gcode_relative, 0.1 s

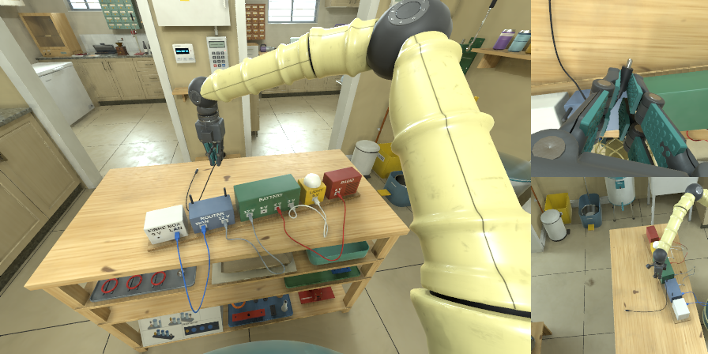R 777 77 224, 4 0 -100, -23 -97 0, 11. Base. Camera 135 -12 631, 78 -11 -62, -14 -99 0

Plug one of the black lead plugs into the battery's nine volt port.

G91 G1 X-25.4 Y-14.0 Z-0.7 A-0.1 B0.0 C3.0 S0.0
